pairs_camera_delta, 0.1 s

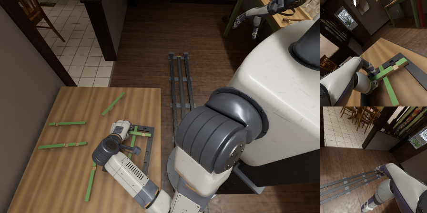R 442 -396 782, -3 51 86, -64 -67 38, 96, tips 15 -12 123, 21 106 124, 4 106 125, -13 107 122, -28 104 102. L -155 126 728, 1 34 94, -13 93 -34, 8, tips 15 -36 123, 23 -59 125, 6 -59 124, -10 -43 56, -22 -41 51. Base. Camera 733, 3 -51 -86

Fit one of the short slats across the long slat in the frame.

R: position x=+0 y=+0 z=+0 | L: position x=-2 y=+1 z=+1 rotation rx=-0.5 ry=-0.2 rz=-0.2 grip=-8 thumb thumb_x=+2 thumb_y=-22 thumb_z=-9 index index_x=-2 index_y=+12 index_z=-4 middle middle_x=-1 middle_y=+11 middle_z=-5 ring ring_x=+0 ring_y=+0 ring_z=+1 little little_x=+0 little_y=+0 little_z=+0 | base forward=+0 left=+0 turn_left=+0.0
